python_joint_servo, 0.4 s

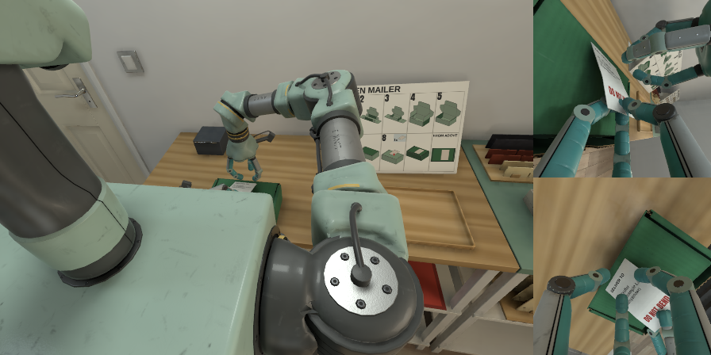R joints 93 0 -109 75 -111 85 51, 532 57 929, 7 0 -100, -100 3 -7, 36, tips 0 -26 147, 23 13 147, -23 13 147. L joints -7 18 -15 131 -163 58 -19, 442 79 916, 74 -58 -33, 37 -6 93, 0, tips 0 8 146, 5 -3 146, -5 -3 146. Torso joints 412. Base. Camera -69 -185 1506, 70 21 -69, 19 -98 -11
right.servo_j([1.623, 0.004, -1.899, 1.310, -1.934, 1.485, 0.897])
right.gripper.move(0.036)
right.move_thumb(0.000, -0.026, 0.147)
right.move_index(0.023, 0.013, 0.147)
right.move_middle(-0.023, 0.013, 0.147)
left.servo_j([-0.114, 0.314, -0.261, 2.294, -2.842, 1.007, -0.330])
left.gripper.move(0.000)
left.move_thumb(0.000, 0.008, 0.146)
left.move_index(0.005, -0.003, 0.146)
left.move_middle(-0.005, -0.003, 0.146)
torso.move(0.412)
base.move(0.000, 0.000, 0.000)

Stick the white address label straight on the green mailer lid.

right.servo_j([1.544, -0.052, -1.923, 1.245, -1.984, 1.426, 0.939])
right.gripper.move(0.037)
left.servo_j([-0.126, 0.313, -0.261, 2.280, -2.825, 0.985, -0.335])
left.gripper.move(0.020)
left.move_thumb(0.000, -0.012, 0.133)
left.move_index(-0.019, 0.011, 0.126)
left.move_middle(0.018, 0.011, 0.126)
